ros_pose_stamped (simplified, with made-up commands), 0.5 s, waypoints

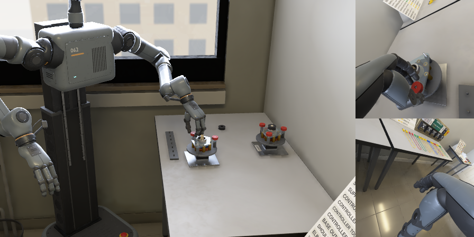R 443 -405 158, 0 0 -100, 100 0 0, 96, tips 17 -13 122, 29 106 123, 6 107 125, -18 107 121. L 458 303 114, 0 0 -100, -100 0 0, 31, tips 17 -23 124, 26 -70 125, 6 -70 125, -13 -41 66. Base. Camera 1541 -894 883, -64 65 -40, 71 71 1
right_pose: {position: {x: 0.4427, y: -0.4052, z: 0.1578}, orientation: {x: -0.707, y: -0.707, z: 0.000, w: 0.000}}
right_gripper: {position: 0.0960}
right_thumb: {thumb_x: 0.0168, thumb_y: -0.0127, thumb_z: 0.1219}
right_index: {index_x: 0.0291, index_y: 0.1060, index_z: 0.1235}
right_middle: {middle_x: 0.0056, middle_y: 0.1070, middle_z: 0.1246}
right_ring: {ring_x: -0.0180, ring_y: 0.1068, ring_z: 0.1211}
left_pose: {position: {x: 0.4581, y: 0.3028, z: 0.1140}, orientation: {x: 0.708, y: -0.706, z: 0.002, w: 0.000}}
left_gripper: {position: 0.0307}
left_thumb: {thumb_x: 0.0174, thumb_y: -0.0231, thumb_z: 0.1235}
left_index: {index_x: 0.0256, index_y: -0.0701, index_z: 0.1245}
left_middle: {middle_x: 0.0056, middle_y: -0.0704, middle_z: 0.1248}
left_ring: {ring_x: -0.0131, ring_y: -0.0405, ring_z: 0.0659}
base: {forward: 0.0000, left: 0.0000, turn_left: 0.000}

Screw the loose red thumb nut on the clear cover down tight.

right_pose: {position: {x: 0.4426, y: -0.4054, z: 0.1577}, orientation: {x: -0.707, y: -0.707, z: 0.000, w: 0.000}}
right_index: {index_x: 0.0291, index_y: 0.1059, index_z: 0.1235}
left_pose: {position: {x: 0.4588, y: 0.3040, z: 0.1123}, orientation: {x: 0.705, y: -0.710, z: -0.002, w: -0.002}}
left_gripper: {position: 0.0223}
left_thumb: {thumb_x: 0.0163, thumb_y: -0.0247, thumb_z: 0.1230}
left_index: {index_x: 0.0255, index_y: -0.0642, index_z: 0.1243}
left_middle: {middle_x: 0.0056, middle_y: -0.0639, middle_z: 0.1243}
left_ring: {ring_x: -0.0131, ring_y: -0.0395, ring_z: 0.0665}
